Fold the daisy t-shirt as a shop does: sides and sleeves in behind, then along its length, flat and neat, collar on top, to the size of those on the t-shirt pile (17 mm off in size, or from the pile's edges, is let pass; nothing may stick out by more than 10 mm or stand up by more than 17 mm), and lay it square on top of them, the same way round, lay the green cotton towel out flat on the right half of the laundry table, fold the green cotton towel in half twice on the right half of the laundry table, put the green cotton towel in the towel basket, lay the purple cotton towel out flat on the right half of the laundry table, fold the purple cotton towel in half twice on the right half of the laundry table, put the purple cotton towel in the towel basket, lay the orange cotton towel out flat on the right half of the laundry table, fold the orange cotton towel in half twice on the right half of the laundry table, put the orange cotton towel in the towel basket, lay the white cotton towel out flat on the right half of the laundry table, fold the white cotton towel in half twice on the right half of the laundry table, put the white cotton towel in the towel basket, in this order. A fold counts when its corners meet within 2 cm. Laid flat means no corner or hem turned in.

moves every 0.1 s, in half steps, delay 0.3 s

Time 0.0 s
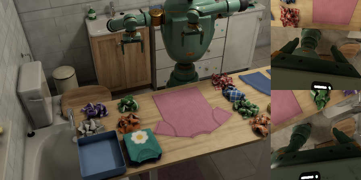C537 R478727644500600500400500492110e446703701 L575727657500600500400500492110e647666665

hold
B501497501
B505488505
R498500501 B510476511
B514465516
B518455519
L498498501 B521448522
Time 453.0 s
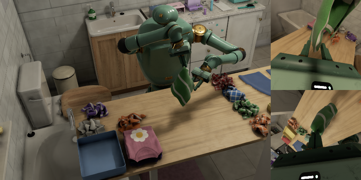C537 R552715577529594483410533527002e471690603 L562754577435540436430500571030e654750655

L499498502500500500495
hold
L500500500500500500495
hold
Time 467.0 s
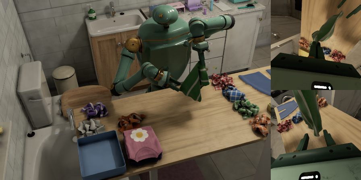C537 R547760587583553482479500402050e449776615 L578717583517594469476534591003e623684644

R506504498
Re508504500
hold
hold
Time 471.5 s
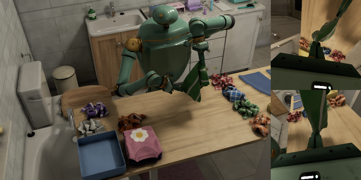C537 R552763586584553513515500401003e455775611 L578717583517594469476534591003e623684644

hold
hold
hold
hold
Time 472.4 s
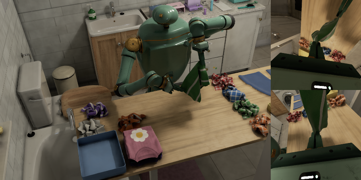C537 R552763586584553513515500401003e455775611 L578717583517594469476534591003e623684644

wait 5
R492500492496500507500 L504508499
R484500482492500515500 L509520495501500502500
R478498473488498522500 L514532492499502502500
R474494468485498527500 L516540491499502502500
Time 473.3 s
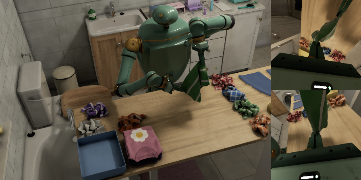C537 R551763586583554513515500401003e455775611 L578717583517594469476534591003e623684644

R474494468481498530500 L518544491499500504500
R475494470481498530500 L518544489
R476494467481498530500 L520544488499502502500
R477496463481500530500 L518546489499502502500
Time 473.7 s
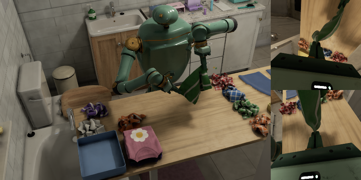C537 R547763580573568508517493402003e454767606 L581725581515594469476534591003e627689643

R482494466481502530500e519456478 L515548487499502504500
R485494467481502530500 L511550487499502504500
R485492469481504530500 L510552485
R486492471481506528500 L510552485499500502500
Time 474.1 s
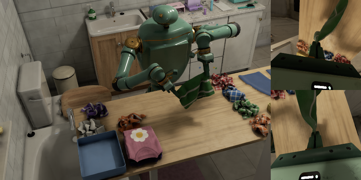C537 R542762572556583498520484403003e455755600 L585735578512594468476534591003e633696641

R488492470479506529500 L513552486499502502500
R489494470479506529500 L515552487499502502500
R491494469481508530500 L515554487499502504500
R494494472481508528500 L511552487
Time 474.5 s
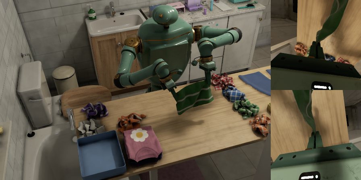C537 R538761565536592485521476405003e459746596 L587747575510594468476534591003e636704639

R496492478483504521500 L506542490499500502500
R496494487490502515500 L503530495
R496496495494502508500 L501514498498500501500
hold
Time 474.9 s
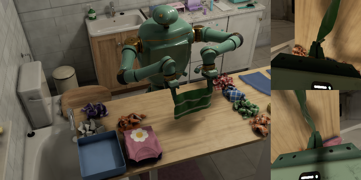C537 R537760559515594471523468408003e465738594 L590758572507594468477533591003e639713639

hold
hold
hold
L501498502
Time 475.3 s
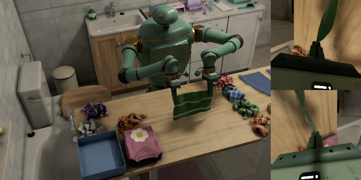C537 R537759557510594467524466409003e467736593 L590761571507594467476534591003e639716638

R500498500
hold
hold
hold
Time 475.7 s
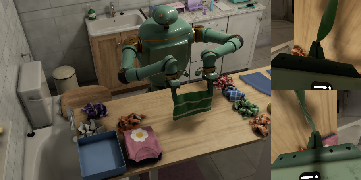C537 R537759557510594467524466409003e467736593 L590761571507594467476534591003e639716638

hold
hold
hold
hold
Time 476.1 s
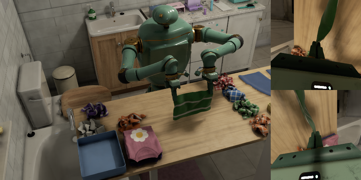C537 R537759557510594467524466409003e467736593 L590761571507594467476534591003e639716638

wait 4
R499500502
R497502503497502503500 L501504502499498496500
R494506502494504508500 L501508502497496490500
R492508500493504510500 L502510501499496488500
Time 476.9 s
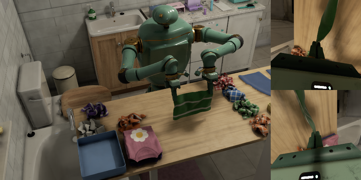C537 R537759557510594467524466409003e467736593 L590761571507594467476534591003e639716638

R492508500494504508500 L504510501499496488500
R496504501495502505500
hold
hold
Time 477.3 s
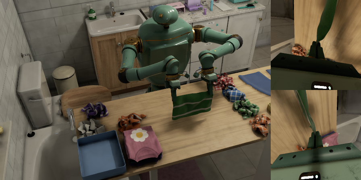C537 R535761557504593463523463410003e467735593 L591763571514593466476536590003e638716637

hold
hold
hold
hold
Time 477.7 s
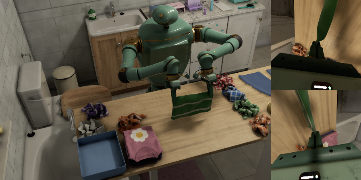C537 R535761557502592462524462410003e467735593 L591763571516593466476537590003e637715637

hold
hold
R503498497500492500500 L501498512499494498500
R508498492500484500500e507520502 L503496524499484498500
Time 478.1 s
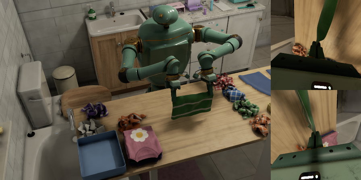C537 R535761557502592462524463410003e467735593 L591763571516593466476537590003e637715637

R518498489499476498500e515526502 L503496534500476500500
R525496487498472499500e519526501 L505496540500470500500
R534496486498468499500 L508498543500468500500
R539498489498468499500 L509496545499468498500
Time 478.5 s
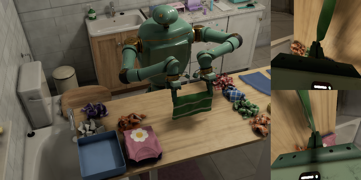C537 R536761556505593463531463412003e468736593 L591763574519592467470538587003e638714638

R543498492498468499500 L507494546499468498500
R544498494498468499500 L505496546500466500500
R545498496498468499500 L504498545500466500500
R547498497498466499500 L504498543499468498500
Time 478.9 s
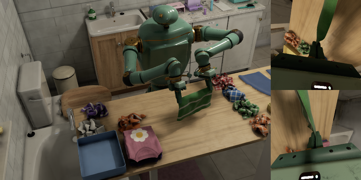C537 R544760553515592464550462422003e473741593 L593763583526592471451539578003e638708640

R554498499498468499500 L504498543499468498500
R561500502497468497500 L504498545499468498500
R566502504497470497500 L506502544499470498500
R571504507499470496500 L506504542501470498500
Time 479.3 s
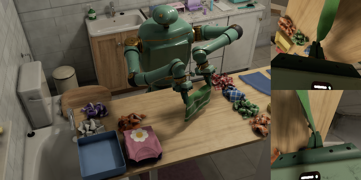C537 R554760552523592468567461437003e481744594 L594762592533592477433540563003e637701642

R571504509499472496500 L504506538501470498500
R570504512497472497500 L504506536499472498500
R568504512497470497500 L504506536499470498500
R563502509497470497500 L505506534499468498500
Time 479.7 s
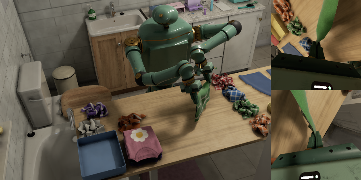C537 R568761552532591474579460453003e492744595 L595763601539591485421541546003e635694644

R548504507497470497500 L503508526499468498500
R533508505498470494500 L502510520499470496500
R516518504498480492500 L497520513498480492500
R501528504497490488500 L495530505497492490500
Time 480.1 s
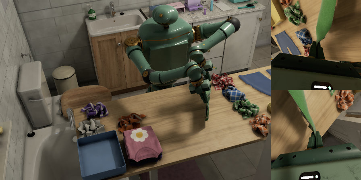C537 R582763554538590481586458472003e503743598 L597765608543590494414543527003e632690645

R490536503497498488500 L490534503497498490500
R484538500499500488500 L488534501497500490500e474518474
R476536503499500490500 L478530502497500490500
R467532507500500492500 L468530505499500490500
